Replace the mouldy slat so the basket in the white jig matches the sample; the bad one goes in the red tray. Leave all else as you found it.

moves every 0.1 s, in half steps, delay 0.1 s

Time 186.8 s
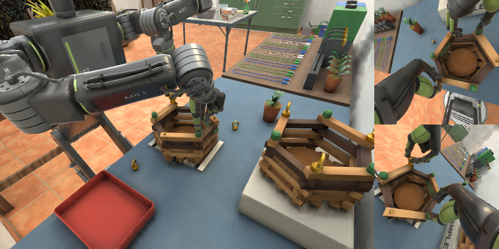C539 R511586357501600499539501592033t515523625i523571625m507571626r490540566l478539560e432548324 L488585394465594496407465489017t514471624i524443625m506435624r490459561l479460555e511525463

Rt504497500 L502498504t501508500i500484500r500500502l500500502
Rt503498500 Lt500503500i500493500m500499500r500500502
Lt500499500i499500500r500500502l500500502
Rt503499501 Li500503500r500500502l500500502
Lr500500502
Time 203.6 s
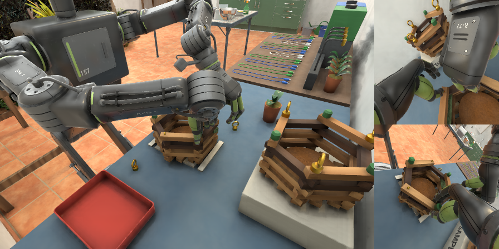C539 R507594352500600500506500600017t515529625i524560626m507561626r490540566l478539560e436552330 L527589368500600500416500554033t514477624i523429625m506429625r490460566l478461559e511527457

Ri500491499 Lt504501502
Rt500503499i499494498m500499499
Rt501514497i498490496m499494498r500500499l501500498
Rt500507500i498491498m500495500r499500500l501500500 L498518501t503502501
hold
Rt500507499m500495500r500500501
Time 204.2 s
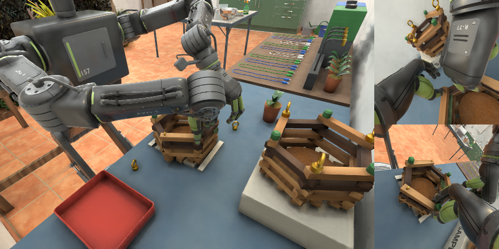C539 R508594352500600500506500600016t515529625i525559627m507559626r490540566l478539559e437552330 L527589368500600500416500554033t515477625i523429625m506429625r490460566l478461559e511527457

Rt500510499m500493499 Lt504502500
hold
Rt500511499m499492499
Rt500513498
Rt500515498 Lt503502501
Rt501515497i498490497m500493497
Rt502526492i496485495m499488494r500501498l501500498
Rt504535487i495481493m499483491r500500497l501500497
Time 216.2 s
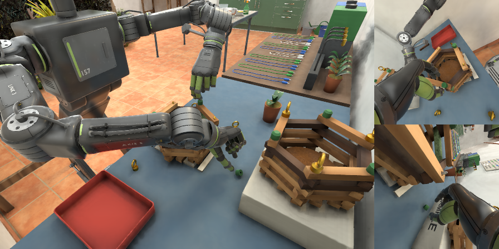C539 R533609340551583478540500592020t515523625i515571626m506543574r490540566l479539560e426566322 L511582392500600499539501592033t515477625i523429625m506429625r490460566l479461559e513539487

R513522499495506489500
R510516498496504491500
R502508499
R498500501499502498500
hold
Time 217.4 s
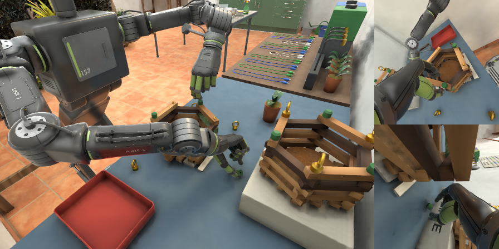C539 R536615339555579473545500589020t515523625i515571626m506543574r490540566l479539560e426569323 L511582392500600499539501592033t515477625i523429625m506429625r490460566l479461559e513539487

R502514499500506500500t500507500i500495500
R500512500
R500510500500504500500t500507500i500494500
R500506500t500506500i500494500
Rt500506500i500494500
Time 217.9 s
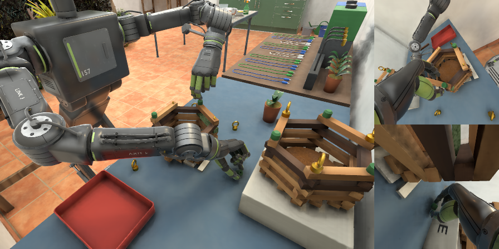C539 R537619339554579470548500588008t515531625i516564626m506543574r490540566l479539560e427570324 L511582392500600499539501592033t515477625i523429625m506429625r490460566l479461559e513539487

Rt500506500i500494500
Rt500503499i500497499
Rt501506497i501493497m500500498r500500498l500500498
Rm500500497r500500497
Rt501508498i501493498m500500497r500500497l501500497
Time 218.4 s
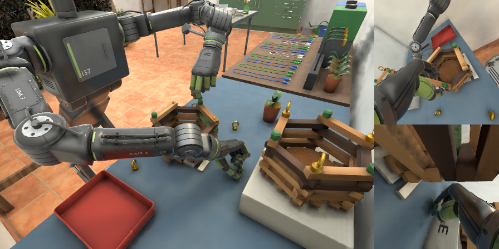C539 R537619339554579470548500588004t515533624i516561625m506544572r490540564l478539558e427570324 L511582392500600499539501592033t515477625i523429625m506429625r490460566l479461559e513539487

Ri501494499m500500497r500500497
Rm500500497r500500497l501500498
Rm500500497l500500498
hold
Rm500500498r500501498l500501498
R496496500
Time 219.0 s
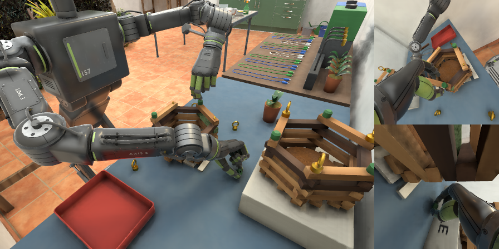C539 R537619339554579470548500588004t515534624i516561626m506544568r490540560l479540555e427570324 L511582392500600499539501592033t515477625i523429625m506429625r490460566l479461559e513539487

R495486498
R494476496
R490472491502500504500
R481474486506500509500
R471482477508502514500
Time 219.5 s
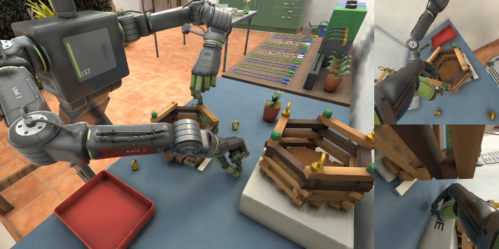C539 R535614337551581472548500588004t515534624i516561626m506544567r491541559l479540554e426567322 L511582392500600499539501592033t515477625i523429625m506429625r490460566l479461559e513539487

R462488470510504520500
R459490469513504521500
R459490469513504523500
R463494474516504528500
R466498479520502533500
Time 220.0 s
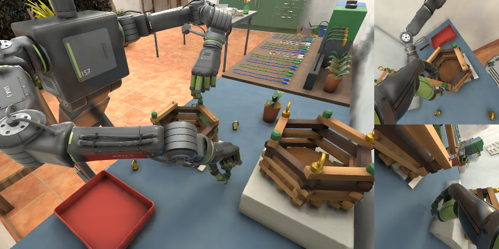C539 R524613329532593481552500586003t515534624i516561626m506544567r491541559l479540554e424564320 L511582392500600499539501592033t515477625i523429625m506429625r490460566l479461559e513539487

R470500484523502536500
R475500486522504539500
R482502492520504533500
R488502496513502523500
R490500497508500514500
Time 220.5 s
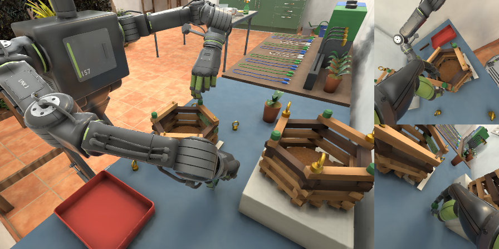C539 R518614327502600500554499584003t515534624i516561626m506544567r491541559l479540554e438560332 L511582392500600499539501592033t515477625i523429625m506429625r490460566l479461559e513539487

R490498502504500509500e545480564
Re522490532
hold
hold
hold
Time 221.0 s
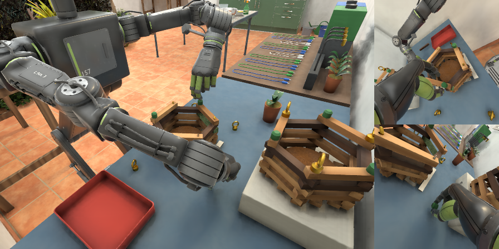C539 R517614327498600501554500584003t515534624i516561626m506544567r491541559l479540554e444558341 L511582392500600499539501592033t515477625i523429625m506429625r490460566l479461559e513539487

hold
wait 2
R492502501
R490504502503502501500e503502507
R491502504e506500510
R493500505
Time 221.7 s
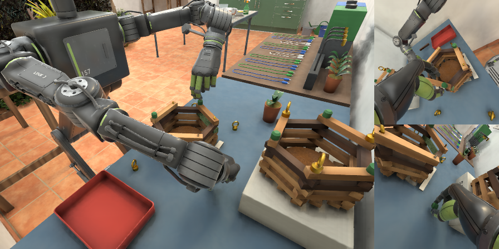C539 R516615327498600502554499584003t515534624i516561626m506544567r491541559l479540554e444558342 L511582392500600499539501592033t515477625i523429625m506429625r490460566l479461559e513539487

hold
hold
hold
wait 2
R492496501
hold
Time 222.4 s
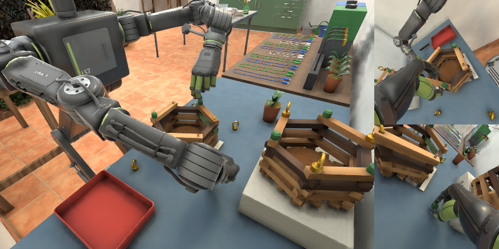C539 R516616327497600502554499584003t515534624i516561626m506544567r491541559l479540554e445558342 L511582392500600499539501592033t515477625i523429625m506429625r490460566l479461559e513539487

hold
hold
R496502495497502499500e470514458
R493504494495506498500
R479506502497508497500
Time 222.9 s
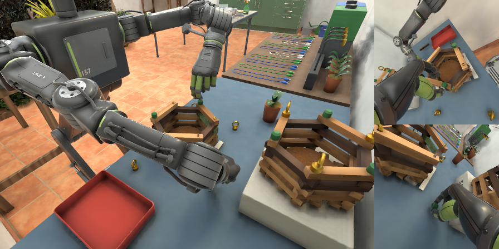C539 R516616326498600500556501583003t515534624i516561626m506544567r491541559l479540554e439560334 L511582392500600499539501592033t515477625i523429625m506429625r490460566l479461559e513539487

R475506508498510494500
R479508506498510494500
R488502503498506496500
hold
R499498503
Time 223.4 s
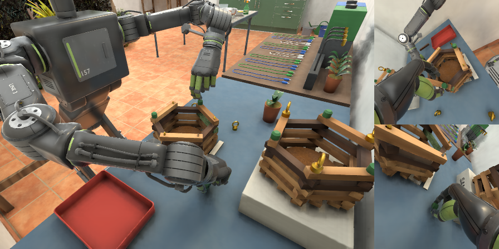C539 R513618327501600498561501579003t515534624i516561626m506544567r491541559l479540554e427563322 L511582392500600499539501592033t515477625i523429625m506429625r490460566l479461559e513539487

hold
hold
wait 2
R500498500t502506499i501493498r499501500
hold
R498496501
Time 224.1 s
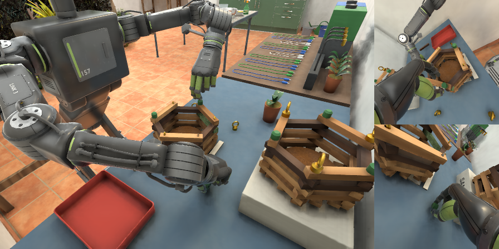C539 R513618327501600499561500579004t516534625i516561626m506544567r490541559l479540554e428563323 L511582392500600499539501592033t515477625i523429625m506429625r490460566l479461559e513539487

hold
hold
R496500502
R496504502
R498508501
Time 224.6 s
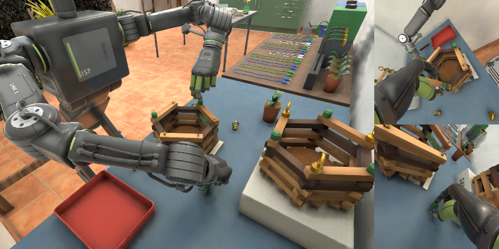C539 R513618327501600499561501579004t516534625i516561626m506544567r490542559l479540554e428564322 L511582392500600499539501592033t515477625i523429625m506429625r490460566l479461559e513539487

R498508501
R496506502
R496498502t500506498
hold
hold
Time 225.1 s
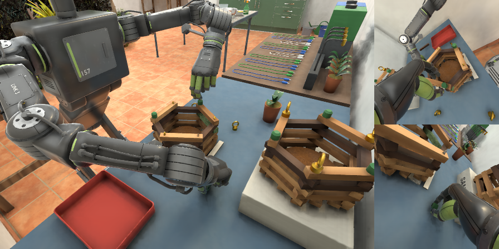C539 R513619327501600499561501579004t516534625i516560625m506544567r490542559l479540554e428564323 L511582392500600499539501592033t515477625i523429625m506429625r490460566l479461559e513539487

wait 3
R497498499t500505499i500495499
Rt500502500i500498500
Rt500499500i500501500
Rt500497500i500503500
R496498502t501495500i500505500
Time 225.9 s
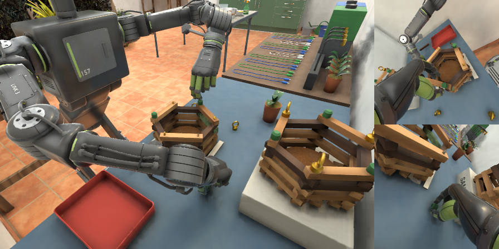C539 R513619327501600499561500579006t515531625i516561626m506544567r490542559l479540554e428564323 L511582392500600499539501592033t515477625i523429625m506429625r490460566l479461559e513539487

Rt500494500i499507500m500500502r500500502l500500502
Rt500497499r500500503l500500503
Ri499505499m500500502r500501503l500500503
Rm500500502r500500502
Ri500499500m500500502r500500502l500500502
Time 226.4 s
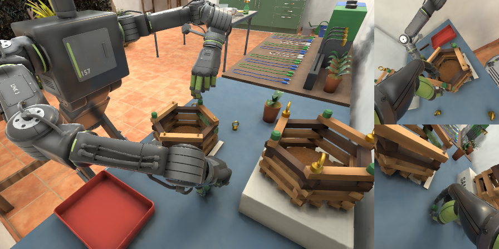C539 R513619327501600499561501579015t516527624i515569625m506544569r490542563l478540557e428564323 L511582392500600499539501592033t515477625i523429625m506429625r490460566l479461559e513539487

Rm500500502
Ri500497500m500500502r500500502
Rt500496500i500502500m500500502r500499501l501499501
R498496501m500500502r500499501
Rm500500502r500499501
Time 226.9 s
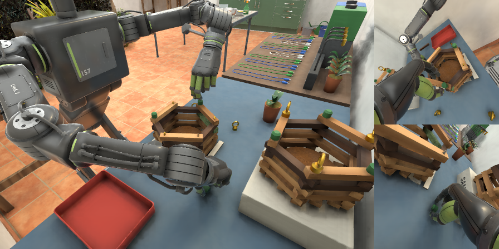C539 R513619327501600499561501579018t515524624i515570625m506544572r490541565l479539559e428564323 L511582392500600499539501592033t515477625i523429625m506429625r490460566l479461559e513539487

Rm500500502l500500501
hold
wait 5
R493492499490502485500
R488488498477504470500
R485490500472504462500
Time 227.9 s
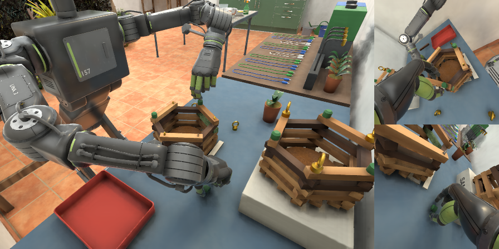C539 R513618326509599492562501578019t515523624i515571625m507543574r490540566l478539560e420564317 L512582392500600499539501592033t515477625i523429625m506429625r490460566l479461559e513539487

R486494503468502457500
R487498505465500456500
R490504506465500456500
R491506506468500459500
R494506507472498464500
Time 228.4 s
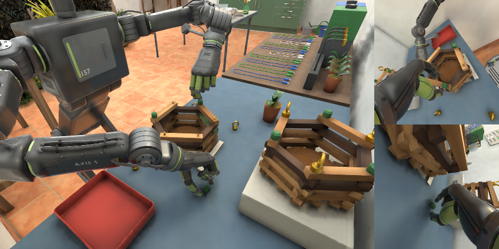C539 R512617326545581463564500577019t515523624i515571625m507543574r490540566l478539560e403567308 L511582392500600499539501592033t515477625i523429625m506429625r490460566l479461559e513539487

R495502504481498475500
Re491508499
R498498501
hold
hold
